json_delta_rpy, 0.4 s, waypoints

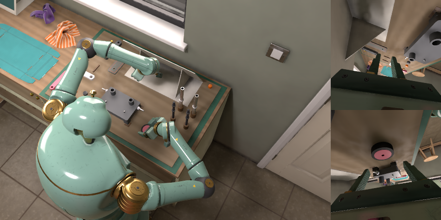R 390 33 881, -6 67 -74, -100 -9 0, 94. L 528 268 989, 3 59 -80, -95 -25 -21, 30. Base. Camera -4 -502 2248, 34 35 -88, 72 -69 0

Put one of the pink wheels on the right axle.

{"right": {"position": {"x": -0.9, "y": 5.1, "z": -1.8}, "rotation": {"roll": 2.7, "pitch": 0.5, "yaw": -0.3}}, "left": {"position": {"x": 0.0, "y": -0.1, "z": 0.1}}, "base": {"forward": -0.1, "left": 0.0, "turn_left": 0.0}}
